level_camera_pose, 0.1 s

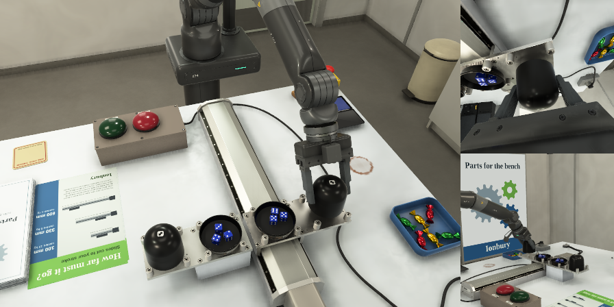R 213 622 488, 17 82 -54, 95 0 30, 75. Camera 757, 0 72 70, 100 0 0
R553656372517582446595500530075

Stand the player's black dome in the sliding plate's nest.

R553659372517582446595500530065
